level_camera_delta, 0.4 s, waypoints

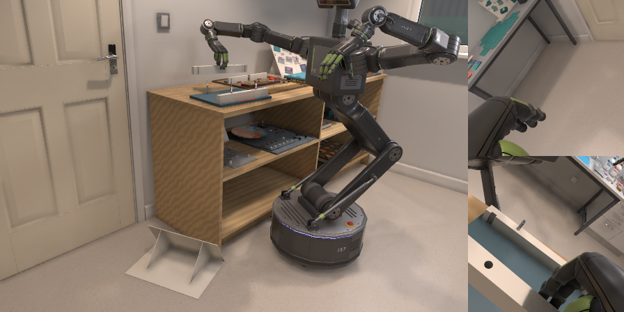R -59 276 1984, 0 100 0, 67 -1 -75, 17, tips 16 30 124, 22 63 125, 3 61 125, -9 41 58, -20 38 54. L 364 196 1279, 0 100 0, 96 0 29, 96, tips 15 12 123, 21 -106 124, 4 -106 125, -13 -107 122, -28 -104 102. Base. Camera 1254, 1 37 93, 100 -3 0

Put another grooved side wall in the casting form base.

R495512504501500500485t504541480i499479491m502480489r500500499l501500500 L500500500500500500500 B500500500
